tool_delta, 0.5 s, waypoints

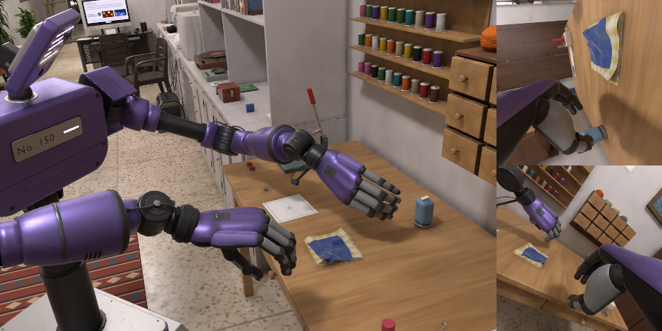R -6 712 924, 42 91 4, 90 -42 8, 50, tips 26 44 218, 37 120 219, 7 120 219, -22 121 213, -48 124 191. L 375 757 1263, 86 50 4, -5 1 100, 85, tips 26 -26 218, 37 -137 219, 7 -137 219, -22 -138 213, -48 -142 191. Camera 860, -4 42 91, 100 9 0

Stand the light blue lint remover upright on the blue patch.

R500500500500500500501t500500500r500500500l500500500 L495497554495500498486t500487498i500506500m500504499r500504500l500505500
